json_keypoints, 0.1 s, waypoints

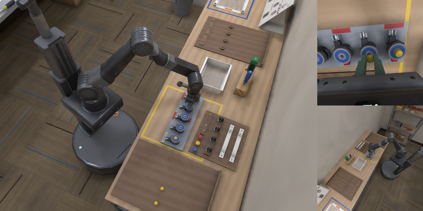R 516 356 865, 0 0 -100, -27 96 0, 17. Base. Camera 865 -378 2189, -32 39 -86, 77 64 0
{"arm": {"points": [516.4, 356.1, 985.3, 520.8, 338.2, 865.3, 510.9, 373.6, 865.3]}, "base": [0.0, 0.0, 0.000]}

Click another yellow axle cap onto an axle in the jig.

{"arm": {"points": [514.9, 354.3, 981.7, 518.5, 341.1, 861.8, 511.0, 367.1, 861.7]}, "base": [0.1, -0.6, 0.000]}
